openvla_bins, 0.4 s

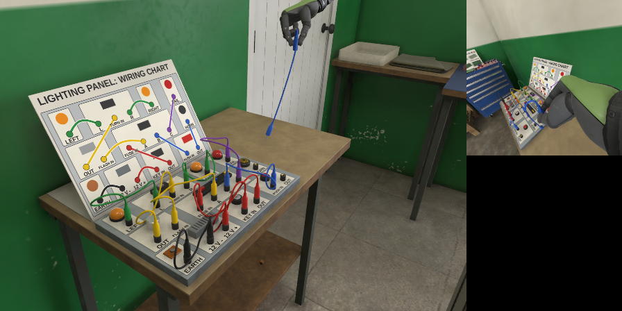R 167 -306 967, -2 96 -28, -100 -1 3, 0, tips 15 37 124, 15 59 126, 7 46 63, -10 43 55. Camera 1332, 1 -88 -47

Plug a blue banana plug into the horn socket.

155 133 137 129 109 112 0 128 128 128 128 128 128 128 128 128 128 128 128
